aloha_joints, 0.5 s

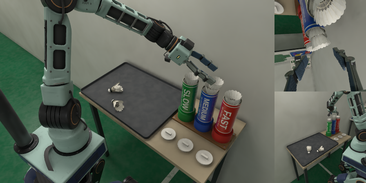R joints -26 22 -51 113 -60 33 105, 493 -350 329, 21 -81 -55, 97 24 1, 80. Torso joints 280. Camera -214 -517 845, 60 46 -66, 56 -82 -6
[-0.451, 0.387, -0.893, 1.968, -1.044, 0.572, 1.825, 0.58, 0.280]

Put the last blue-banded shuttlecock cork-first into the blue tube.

[-0.065, 0.337, -0.596, 1.704, -0.444, 0.765, 1.154, 0.11, 0.280]
